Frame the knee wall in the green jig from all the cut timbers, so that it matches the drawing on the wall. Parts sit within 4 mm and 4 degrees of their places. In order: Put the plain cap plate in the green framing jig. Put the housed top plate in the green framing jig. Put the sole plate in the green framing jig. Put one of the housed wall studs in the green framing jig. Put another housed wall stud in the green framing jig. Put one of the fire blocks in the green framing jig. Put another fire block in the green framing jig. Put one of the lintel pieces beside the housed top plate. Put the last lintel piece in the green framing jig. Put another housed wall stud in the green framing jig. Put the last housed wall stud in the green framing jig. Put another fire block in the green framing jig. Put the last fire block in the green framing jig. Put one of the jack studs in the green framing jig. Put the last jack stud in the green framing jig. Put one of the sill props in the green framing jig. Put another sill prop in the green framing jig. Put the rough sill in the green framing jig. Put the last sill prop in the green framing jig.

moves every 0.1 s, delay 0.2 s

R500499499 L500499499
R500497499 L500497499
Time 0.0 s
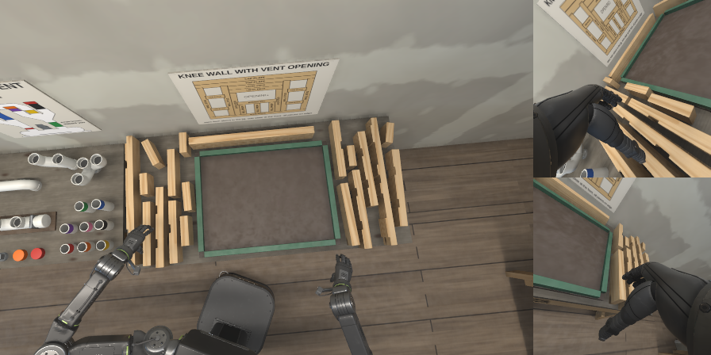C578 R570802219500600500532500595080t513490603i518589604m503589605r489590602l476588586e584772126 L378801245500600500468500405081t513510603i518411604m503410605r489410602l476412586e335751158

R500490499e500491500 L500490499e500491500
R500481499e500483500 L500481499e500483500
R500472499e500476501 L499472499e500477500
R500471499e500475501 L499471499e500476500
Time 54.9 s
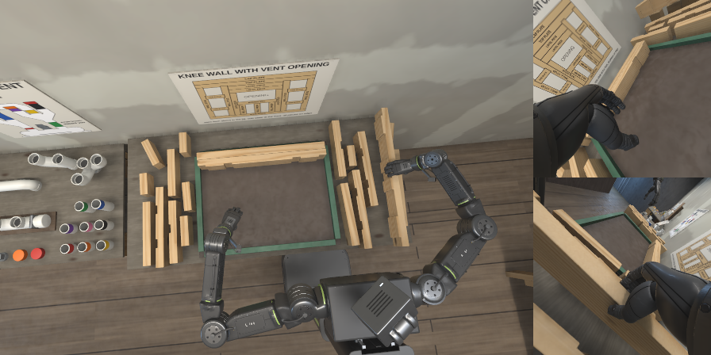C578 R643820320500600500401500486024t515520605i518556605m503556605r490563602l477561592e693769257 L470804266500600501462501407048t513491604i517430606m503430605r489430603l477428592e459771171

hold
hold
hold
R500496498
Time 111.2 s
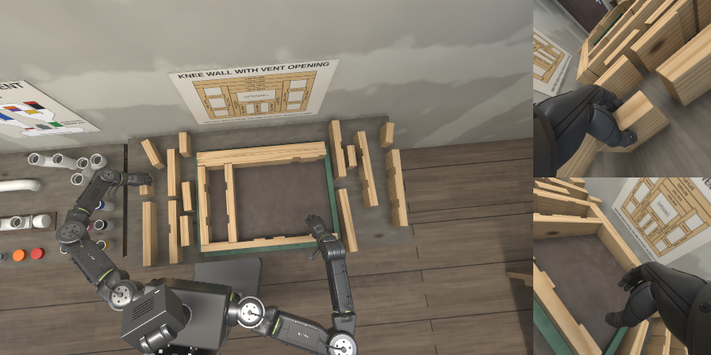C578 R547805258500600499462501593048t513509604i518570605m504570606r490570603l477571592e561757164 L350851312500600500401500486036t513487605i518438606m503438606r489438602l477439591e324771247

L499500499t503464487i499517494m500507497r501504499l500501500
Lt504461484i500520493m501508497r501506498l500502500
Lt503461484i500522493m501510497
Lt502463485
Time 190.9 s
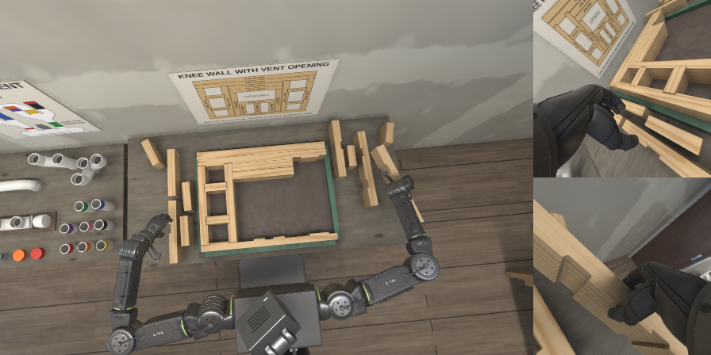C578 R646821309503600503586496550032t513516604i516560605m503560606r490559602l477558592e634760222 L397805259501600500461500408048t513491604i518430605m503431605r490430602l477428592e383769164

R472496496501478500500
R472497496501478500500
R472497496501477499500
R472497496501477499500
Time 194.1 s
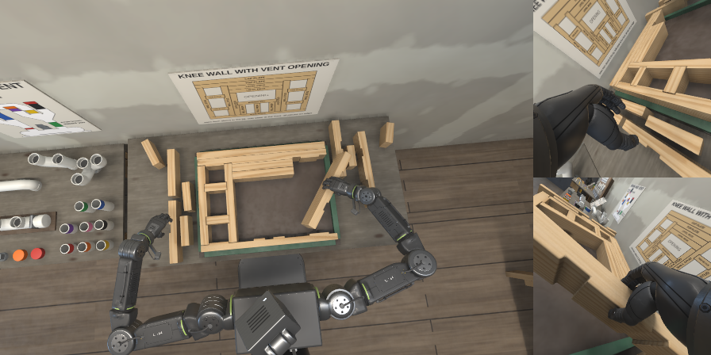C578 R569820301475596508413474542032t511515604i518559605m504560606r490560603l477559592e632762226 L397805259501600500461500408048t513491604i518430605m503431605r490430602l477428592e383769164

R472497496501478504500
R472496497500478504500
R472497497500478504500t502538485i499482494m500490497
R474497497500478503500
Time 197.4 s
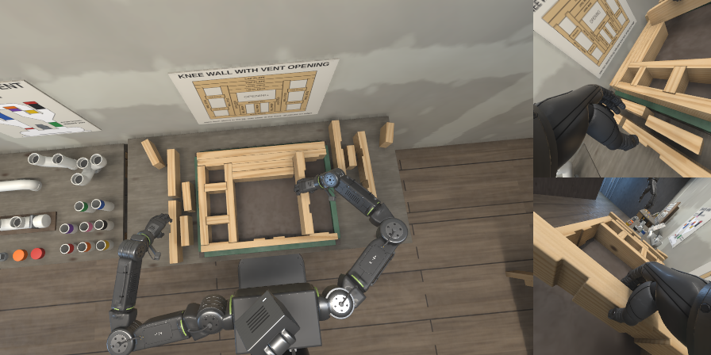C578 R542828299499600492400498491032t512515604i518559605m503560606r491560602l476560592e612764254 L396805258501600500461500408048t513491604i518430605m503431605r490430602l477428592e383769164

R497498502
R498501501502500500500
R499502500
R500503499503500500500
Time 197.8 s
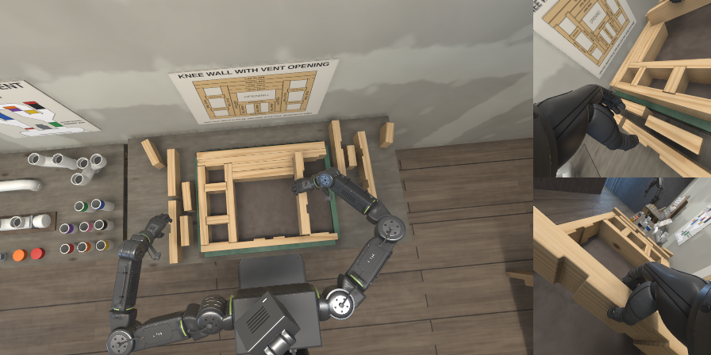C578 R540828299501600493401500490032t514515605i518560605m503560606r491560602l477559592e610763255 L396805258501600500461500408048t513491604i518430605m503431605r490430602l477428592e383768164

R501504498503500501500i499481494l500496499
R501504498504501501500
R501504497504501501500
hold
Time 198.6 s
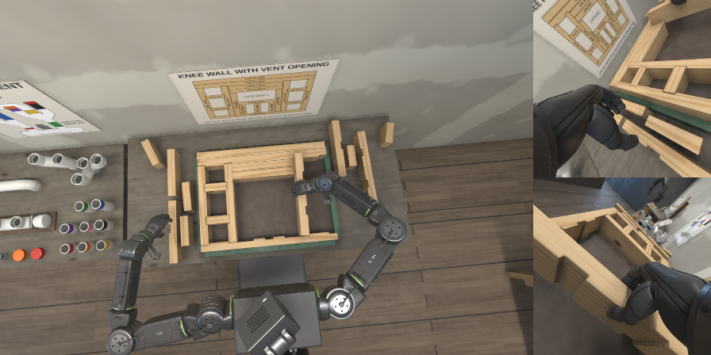C578 R540831298500600498401500490032t514515605i519560605m503560606r491560602l477558592e612764254 L396805258501600500461500408048t513491604i518430605m503431605r490430602l477428592e383768164

R502504499499499500500t502539484l501497500
R503511497498499500500
R503518497
R503521499
R502523499
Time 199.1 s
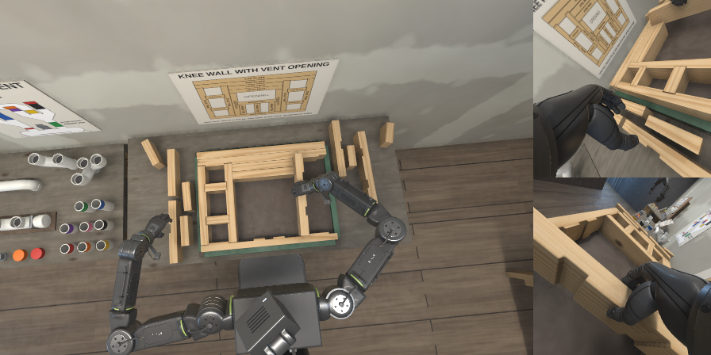C578 R540832298501600497401500489032t514515605i519560605m503560606r491560602l477558592e612765254 L396805258501600500461500408048t513491604i518430605m503431605r490430602l477428592e383768164

R502523498500500500500e495511503
R502523498e494510504
R502522498500499500500e494511503
R502516499e495508503
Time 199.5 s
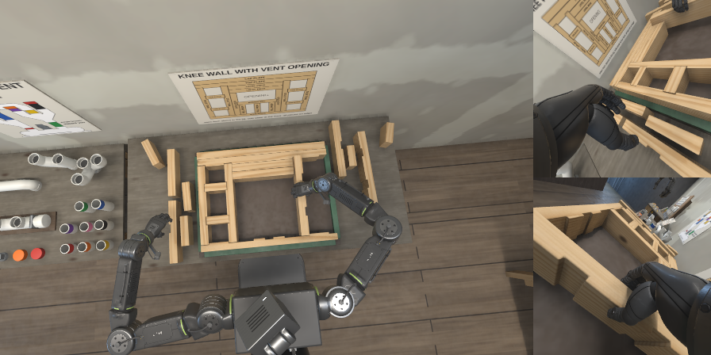C578 R541841298501600496401500489032t513515604i518560605m503560606r490560602l477559592e611769255 L396805259501600500461500408048t513491604i518430605m503431605r490430602l477428592e383768164

R503510500500499500500
R502505500
R501503500
hold
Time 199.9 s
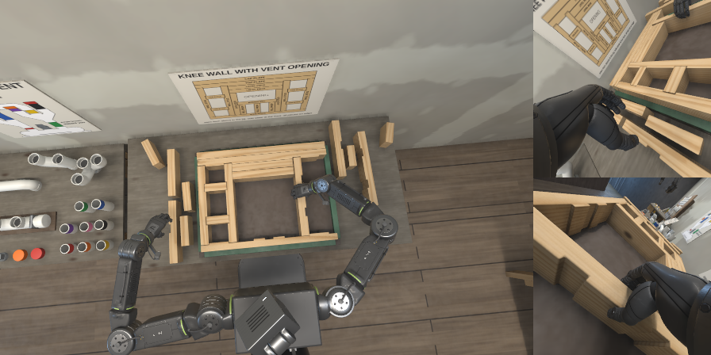C578 R542848298501600496401500487032t513515604i518560605m503560606r490560602l477559592e609772256 L396805259501600500461500408048t513491604i518430605m503431605r490430602l477428592e383769164

hold
hold
R501501499t500521495i499490498m500494499r500498500l501499500
Rt499500500i500499500m500499500r500499500l500500501
R502500499t500499500i500501500m500501500r500501500l500501500
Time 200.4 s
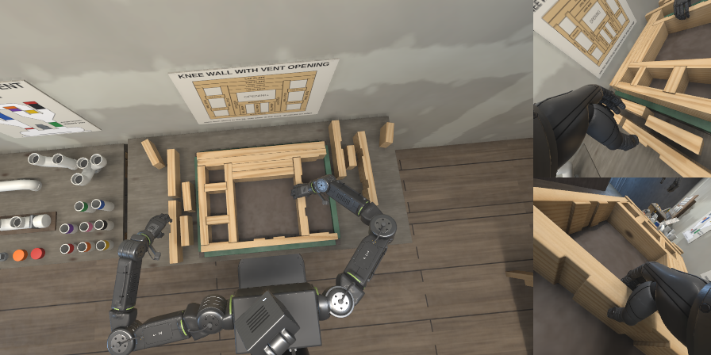C578 R542849298501600496401500487032t513516604i518560605m503560606r490560602l477559592e608773256 L396805258501600500461500408048t513491604i518430605m503431605r490430602l477428592e383769164

Rt500499500i500501500m500502500r500502500l500501500
Rt500499500i500502500m500502500r500503500l500502499
Rt500498500i500502500m500502500r500503500l500503500
Rt500494499i500508499m500508499r500508500l500508500
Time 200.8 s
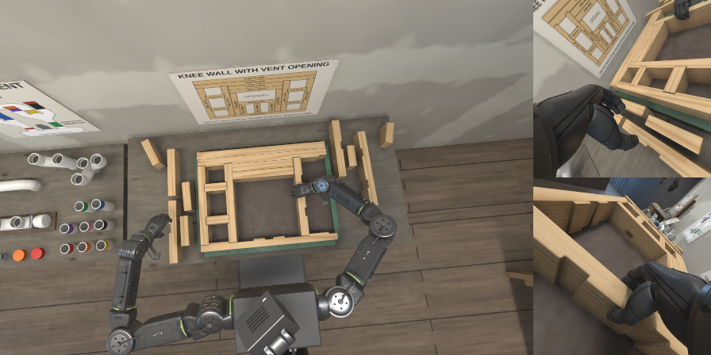C578 R542849298501600496401500487036t513513605i518562606m503562606r490562602l477560592e608773256 L396805258501600500461500408048t513491604i518430605m503431605r490430602l477428592e383769164

Rt500494500i500510500m500508499r500508500l500511500
Rt500497500i500506500m500505499r499504500l500507499
Ri499500500m500501500
Rt500501500m500499500
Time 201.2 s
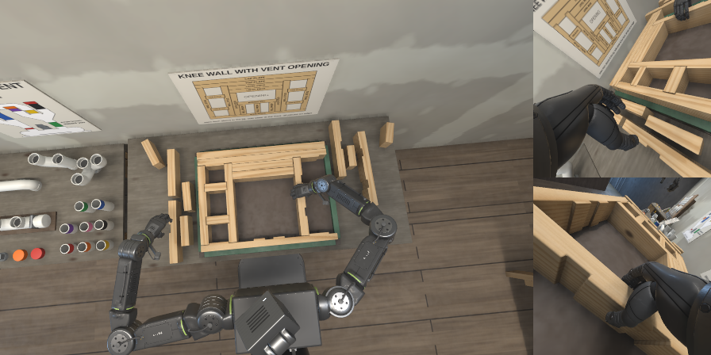C578 R542849298501600496401500487048t513508604i518570605m503569606r490569603l477569592e609773256 L396805258501600500461500408048t513491604i518430605m503431605r490430602l477428592e383769164

R500498499t500501500
R500495499i500499500
R500491499t500501500
R500485499
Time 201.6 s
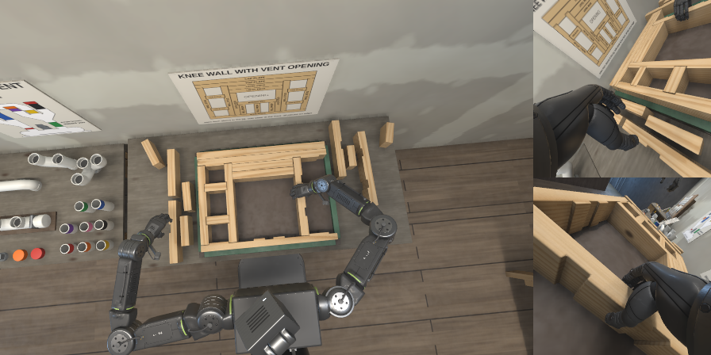C578 R542849298501600496401500487049t513508604i517570605m503570605r489570603l477572591e609773256 L396805258501600500461500408048t513491604i518430605m503431605r490430602l477428592e383769164

R500479499501499500500
R501471499
R502462499502500501500e508480496
R502459499502500501500
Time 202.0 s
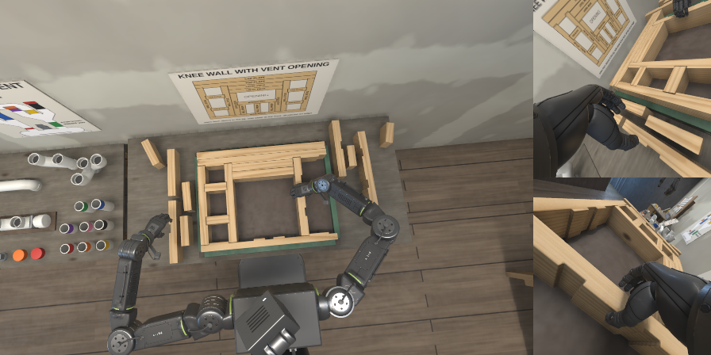C578 R542842298501600497401501486048t513509604i518570605m503570605r489570603l477572591e610770255 L396805258501600500461500408048t513491604i518430605m503431605r490430602l477428592e383769164

R501465499502500501500
R500476499
hold
R501495499
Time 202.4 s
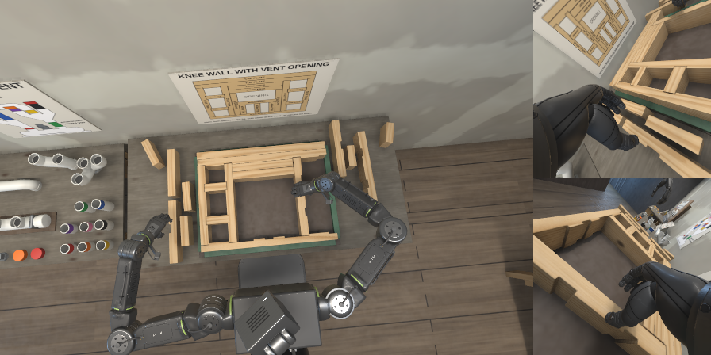C578 R542831298500600499401500487048t513509604i518570605m503570605r489570603l477572591e613765253 L396805258501600500461500408048t513491604i518430605m503431605r490430602l477428592e383769164

hold
hold
hold
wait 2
R501500500
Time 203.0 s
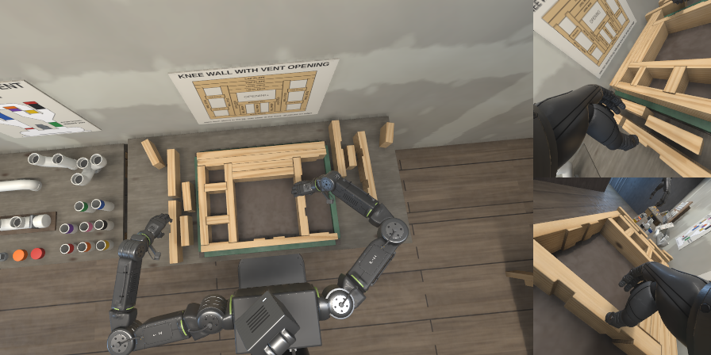C578 R542829298500600499401500487048t513509604i518570605m503570605r489570603l477572591e613763253 L396805258501600500461500408048t513491604i518430605m503431605r490430602l477428592e383769164

hold
hold
R501499499
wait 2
B500497501
B500489504
B501478509
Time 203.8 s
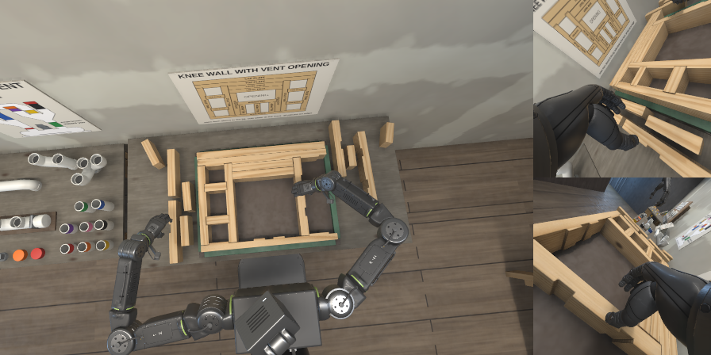C578 R542829298500600499401500487048t513509604i518570605m503570605r489570603l477572591e613763253 L396805258501600500461500408048t513491604i518430605m503431605r490430602l477428592e383769164

B502466513
B502456517
B502448521
B503442523
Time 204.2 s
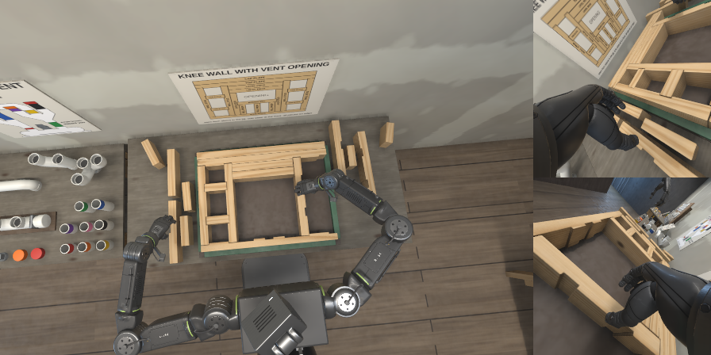C578 R549829301500600499401500483048t513509604i518570605m503570605r489570603l477572591e624764259 L405805256501600500464500407048t513491604i518430605m503431605r490430602l477428592e398768161

B503437524
B503436525
B504437526
B504439524
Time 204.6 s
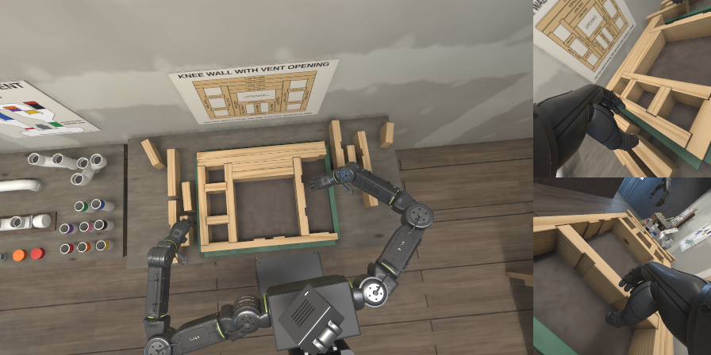C578 R564829306500600499403500477048t513509604i518570605m503570605r489570603l477572591e639764268 L423805253501600500470500405048t513491604i518430605m503431605r490430602l477428592e418769158

B503444522
B502451519
B502460516
B501470512
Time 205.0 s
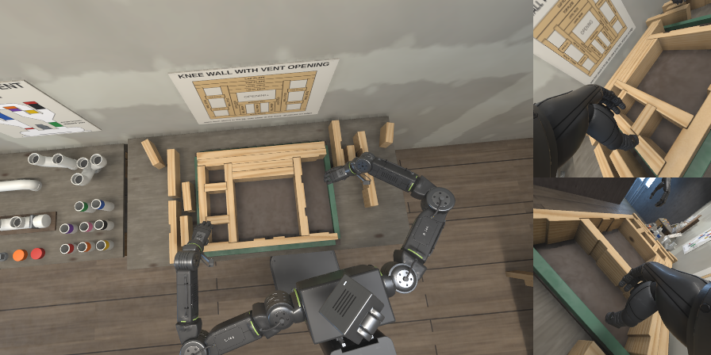C578 R582829316500600499405500469048t513509604i518570605m503570605r489570603l477572591e662763285 L446805251500600500478500403048t513491604i518430605m503431605r490430602l477428592e451769156

B501482507
hold
hold
hold
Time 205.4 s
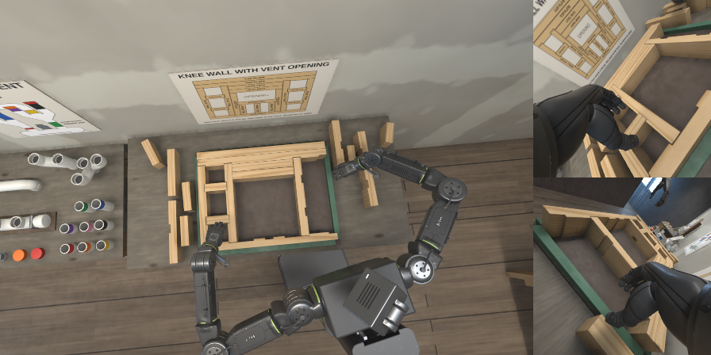C578 R589829319500600499406499467048t513509604i518570605m503570605r489570603l477572591e667763289 L455805251500600500481500402048t513491604i518430605m503431605r490430602l477428592e460769155

hold
hold
hold
hold
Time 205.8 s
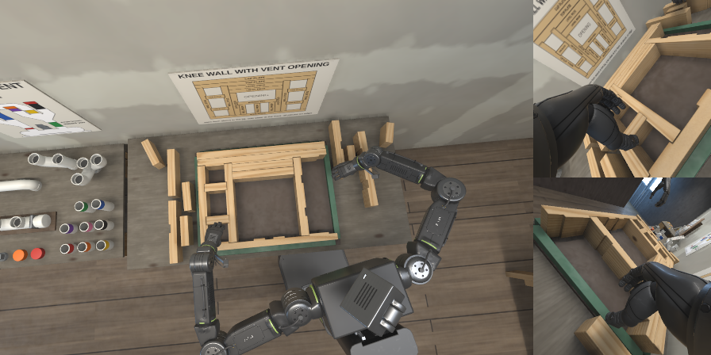C578 R588829319500600499406500467048t513509604i518570605m503570605r489570603l477572591e667763290 L454805250501600500481500402048t513491604i518430605m503431605r490430602l477428592e460769156

hold
R501499499
R507499502500501500500
R516499505500503500500
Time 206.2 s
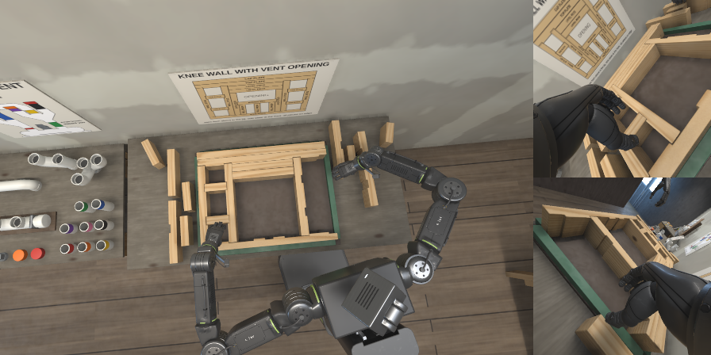C578 R589829319500600499406500467048t513509604i518570605m503570605r489570603l477572591e668763289 L454805251501600500481500402048t513491604i518430605m503431605r490430602l477428592e460769156

R529499511500505500500
R542498515500507500500
R552498519501509500500
R558498521501510500500e525498481
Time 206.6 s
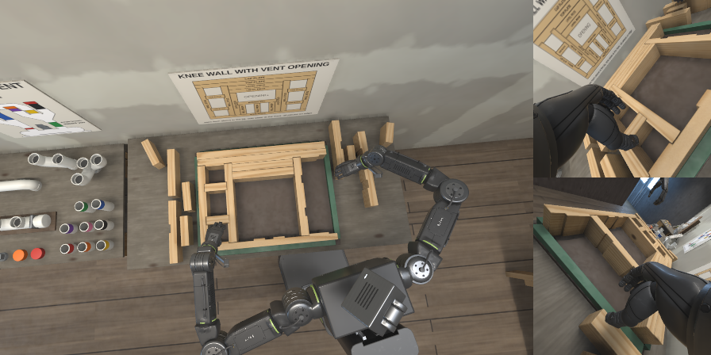C578 R595829322500600499404500470048t513509604i518570605m503570605r489570603l477572591e672764286 L454805251501600500481500402048t513491604i518430605m503431605r490430602l477428592e460769156

R559500521501510500500e521498483
R556502520500510500500
R545508516500508500500
R533516512500506500500
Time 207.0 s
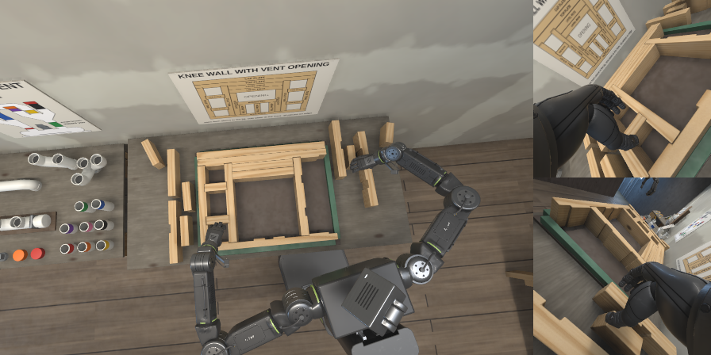C578 R612828328500600500402500480048t513509604i518570605m503570605r489570603l477572591e679764281 L454805251501600500481500402048t513491604i518430605m503431605r490430602l477428592e460769156

R519524507
R510528504501502499500
R503525501
R500518499
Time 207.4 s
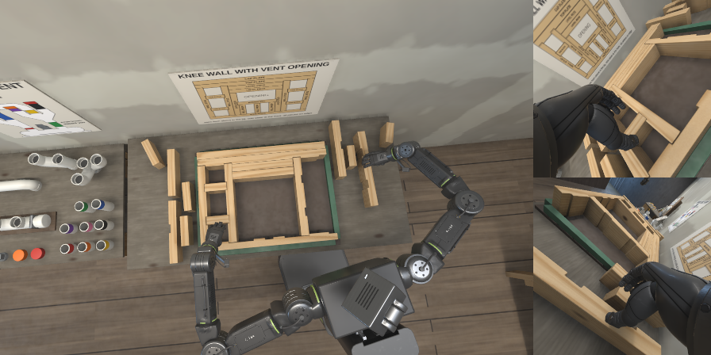C578 R625833333499600500401499488048t513509604i518570605m503570605r489570603l477572591e682766278 L454805251501600500481500402048t513491604i518430605m503431605r490430602l477428592e460769156

R500510498
hold
hold
hold
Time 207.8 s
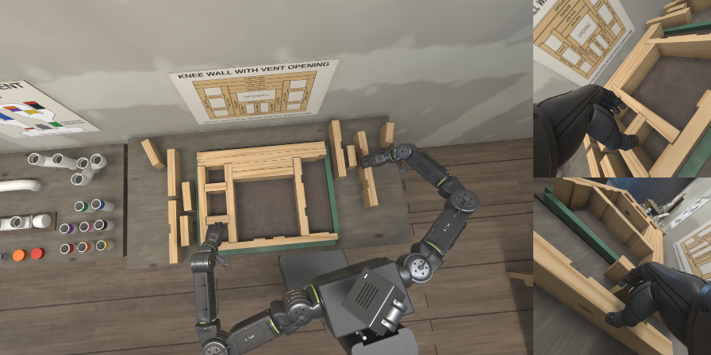C578 R625841334500600500401500489048t513509604i518570605m503570605r489570603l477572591e681769279 L454805251501600500481500402048t513491604i518430605m503431605r490430602l477428592e460769156

R501501499
R501503499
R501507499
R501511499
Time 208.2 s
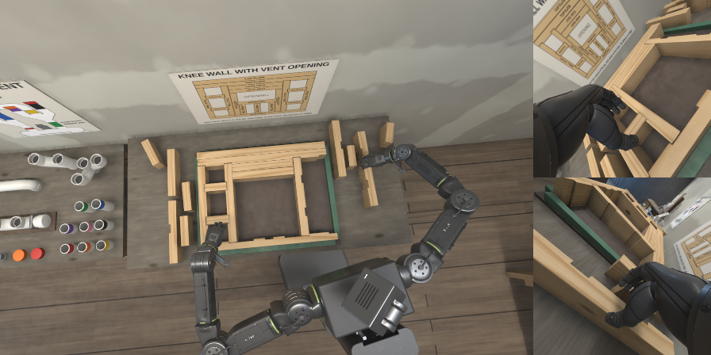C578 R625841334500600501401500489048t513509604i518570605m503570605r489570603l477572591e681769279 L454805251501600500481500402048t513491604i518430605m503431605r490430602l477428592e460769156

R501515499
R500518499
R500519499500500500500e493506505
R500519499
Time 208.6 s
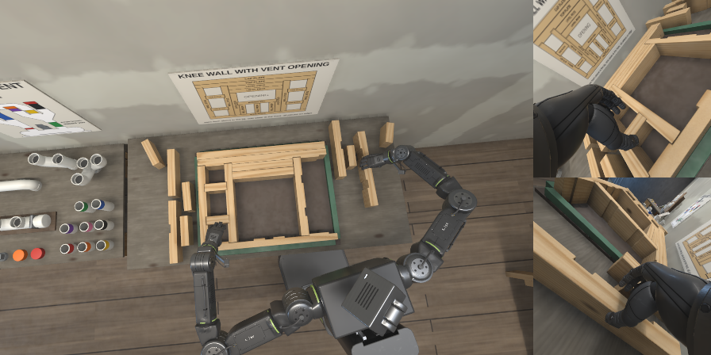C578 R626846334500600500401500489048t513509604i518570605m503570605r489570603l477572591e680771280 L454805251501600500481500402048t513491604i518430605m503431605r490430602l477428592e460769156

R501515499
R500511499500500500500
R500505499
hold
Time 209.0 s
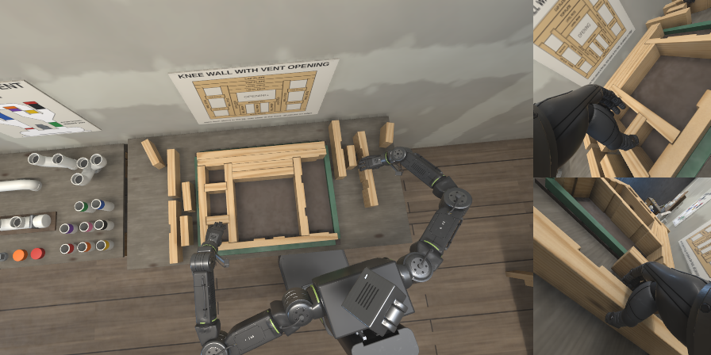C578 R625852334500600500401500489048t513509604i518570605m503570605r489570603l477572591e678773281 L454805251501600500481500402048t513491604i518430605m503431605r490430602l477428592e460768156

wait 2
Rt500505500i500495500m500495500r500495500l500494500
hold
Rt500505500i500495500m500495500r500495500l500494500
Rt500504500i500495500m500494500r500494500l500494500
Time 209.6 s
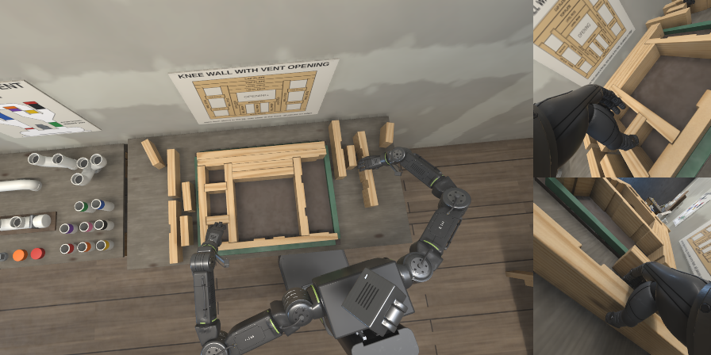C578 R625852333500600500401500489046t513510604i518569605m503569605r489569603l477570591e678773281 L454805251501600500481500402048t513491604i518430605m503431605r490430602l477428592e460768156

Rt500504500i500495500m500495500r500494500l500494500
Rt500504500i500499500m500499500r500499500l500494500
Rt501514498i500494499m500497499r500497499l500499500
Rt502528492i500487497m500493498r500496499l500499500
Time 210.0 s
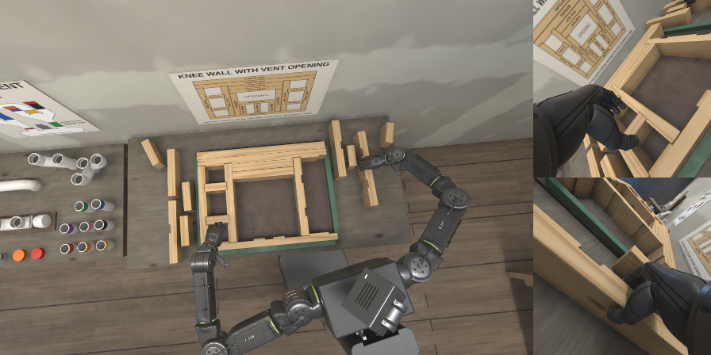C578 R625852333500600500401500489035t513514605i518562606m503562606r489562603l477561591e678773281 L454805251501600500481500402048t513491604i518430605m503431605r490430602l477428592e460768156

Rt504538485i499481494m501489496r501494498l500498500
R500499499
Rt504537485i499479494m501487496
Ri500479494
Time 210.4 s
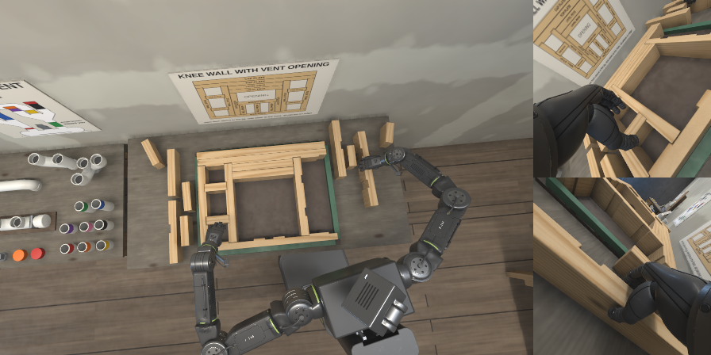C578 R625852333500600500401500489032t513517604i517561605m504562605r490562602l477562592e677773281 L454805251501600500481500402048t513491604i518430605m503431605r490430602l477428592e460768156

R501497499500500500500t504537484r500495499
R501493499500498500500m500488496
R501484499500497500500
R500473499500496501500
R500462499500496500500t501537484i500478493r500495499l501498500
R499450499
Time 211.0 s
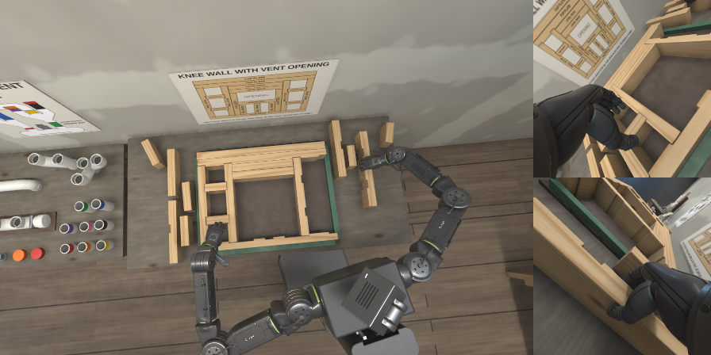C578 R626850333500600500401500486031t516518604i517562605m503561605r489561602l477560592e678772281 L454805251501600500481500402048t513491604i518430605m503431605r490430602l477428592e460769156

R499444499e509478495
R500443498t500537484r501495499e509478494
R501450498
R501461498
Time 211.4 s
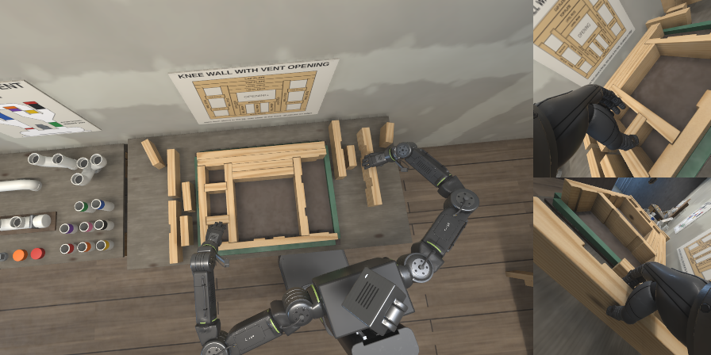C578 R625836333500600500401500483032t516517605i518562606m503561605r489561602l477560592e681767279 L454805251501600500481500402048t513491604i518430605m503431605r490430602l477428592e460769156

R501474499
Rt499537484
hold
hold
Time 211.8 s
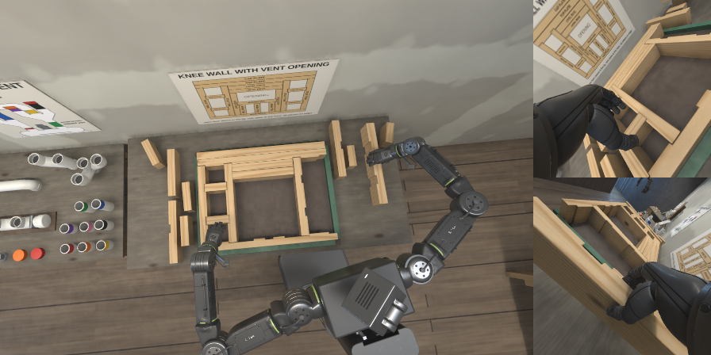C578 R626822333501600500401500483032t516517605i518562606m503561605r490561602l478560592e683762277 L454805251501600500481500402048t513491604i518430605m503431605r490430602l477428592e460769156

hold
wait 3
R499497498t498537484l501498500
hold
hold
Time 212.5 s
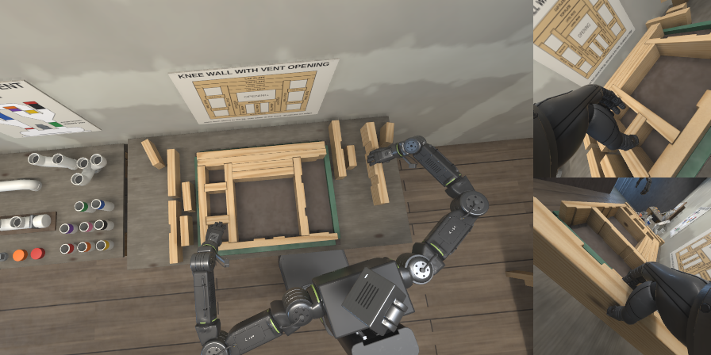C578 R626821333500600500401500483032t515517605i518562605m503561605r490561602l477560592e683762277 L454805251501600500481500402048t513491604i518430605m503431605r490430602l477428592e460769156

hold
R495497495
R488497491
R476497484500501501500
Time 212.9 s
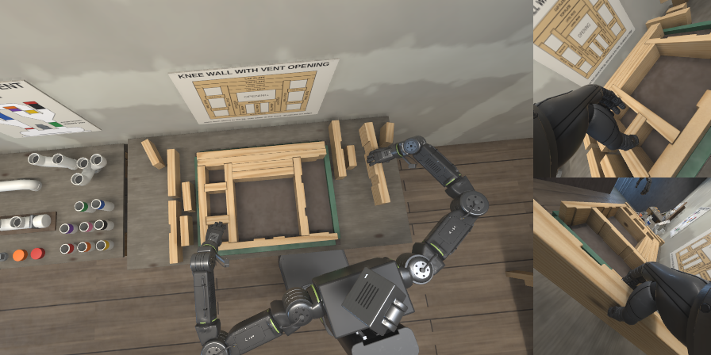C578 R625821333500600500401500483032t513517604i518561605m503561605r490561602l478561592e683762277 L454805251501600500481500402048t513491604i518430605m503431605r490430602l477428592e460769156

R465497478
R456498471499501501500e496497506
R451497468499501501500e493496507
R449496466499501502500r500495499l501499500e490496510
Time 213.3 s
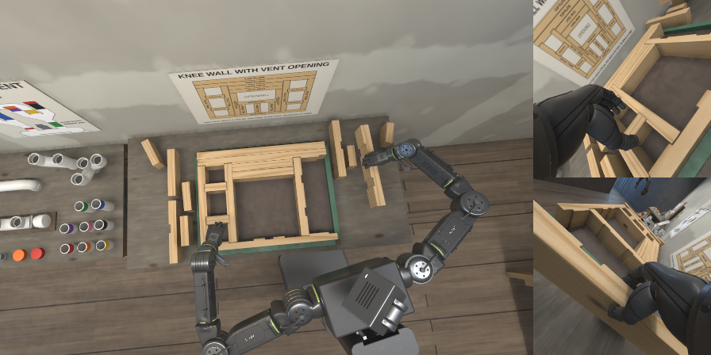C578 R616821328500600499401500484032t513517604i518561605m503561605r490561602l478561592e683762278 L454805251501600500481500402048t513491604i518430605m503431605r490430602l477428592e460769156

R449496465498501502500e488497511
R449495464498501502500e484497514
R451495465498501502500e482495515
R453496467498501503500e480495516
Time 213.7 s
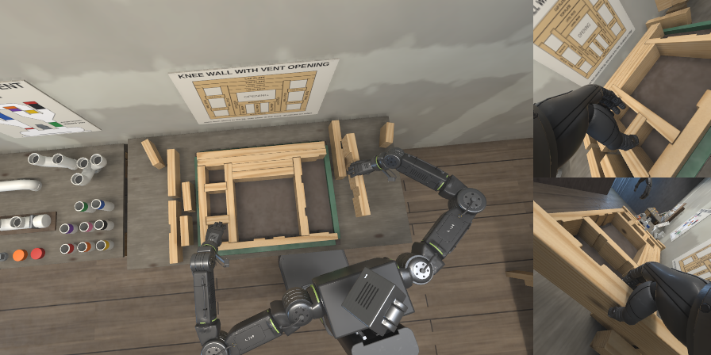C578 R599821316499600498401499485032t512517604i518561605m503562605r489562602l478561592e679760281 L454805251501600500481500402048t513491604i518430605m503431605r490430602l477428592e460769156

R458496470498501503500t502537484l500499500
R467497476498501502500
R478498483
R488498490
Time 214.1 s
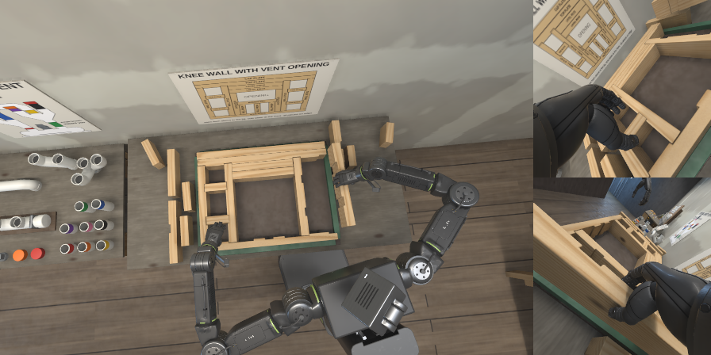C578 R582820305497600495401496486032t512517604i518561605m503562605r489562602l478562592e672759286 L454805251501600500481500402048t513491604i518430605m503431605r490430602l477428592e460768156

hold
hold
R501497499500500501500
hold
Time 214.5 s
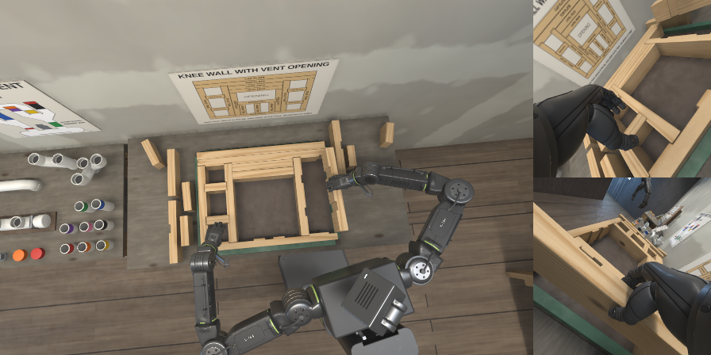C578 R578820302496600494401496487032t512517604i518561605m503561605r489562602l478562592e670759288 L454805251501600500481500402048t513491604i518430605m503431605r490430602l477428592e460768156

hold
R501498499499501500500
R501500499499502500500t503537484l499499500
R501503498
